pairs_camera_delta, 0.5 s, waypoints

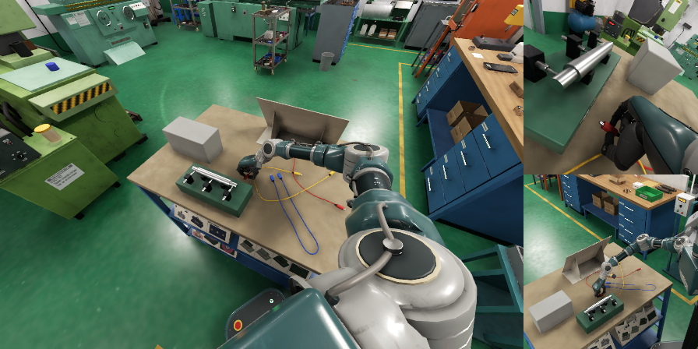R -70 14 824, -8 74 67, -90 -34 26, 3, tips 18 33 106, 18 58 108, 6 44 65, -10 42 58, -22 41 53. Base. Head -30 52. Camera 688, 0 -61 -79

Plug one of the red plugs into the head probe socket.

position x=-5 y=+7 z=-5 rotation rx=+6.8 ry=+2.9 rz=-2.2 grip=-3 thumb thumb_x=+0 thumb_y=+8 thumb_z=-4 index index_x=+2 index_y=-10 index_z=-5 middle middle_x=+0 middle_y=+1 middle_z=-1 ring ring_x=+0 ring_y=+1 ring_z=-1 little little_x=+0 little_y=+1 little_z=-2 | base forward=+0 left=+0 turn_left=+0.0 | head pan=+0.1 tilt=+0.0
